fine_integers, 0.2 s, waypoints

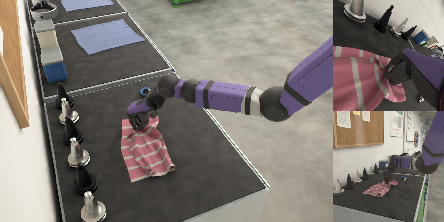R 554 -267 971, 0 0 -100, 92 -40 0, 0, tips 17 43 121, 20 60 122, 2 49 124, -12 48 120, -27 57 107. Base. Camera 478 558 1738, -3 -77 -64, -100 4 -1
55351,-26749,97062,26304,17165,-25,0,1694,4297,12140,2042,5963,12215,219,4890,12360,-1216,4806,11990,-2727,5667,10743,0,0,0

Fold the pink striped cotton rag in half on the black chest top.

55336,-26770,96978,26309,17163,-18,0,1808,6323,11098,1995,4868,11892,432,4113,11934,-1216,4895,11989,-2733,5509,10735,-57,-19,5
